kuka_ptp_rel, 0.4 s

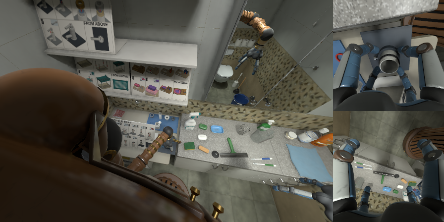R joints 105 76 -99 133 74 -93 -61, 388 -507 478, 0 0 -100, 0 100 0, 195, tips 0 -110 179, 109 0 179, 0 109 179, -109 0 179. L joints -14 -15 9 99 2 -84 64, 414 231 54, 0 0 -100, -51 -86 0, 80, tips 0 49 178, 49 0 179, 1 -50 179, -50 0 179. Torso joints 688. Base. Head 33 54. Camera 94 36 1123, 49 32 -81, 54 -84 0

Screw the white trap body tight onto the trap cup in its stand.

R: PTP_REL {A1 -0.10, A2 -0.01, A3 0.02, A4 -0.06, A5 0.01, A6 -0.02, A7 0.04}
L: PTP_REL {A1 0.17, A2 2.36, A3 3.16, A4 4.80, A5 0.33, A6 -8.23, A7 -9.73}
L: GRIP(78.1)
L: SET_middle({middle_x -1.0, middle_y 0.8, middle_z -0.4})
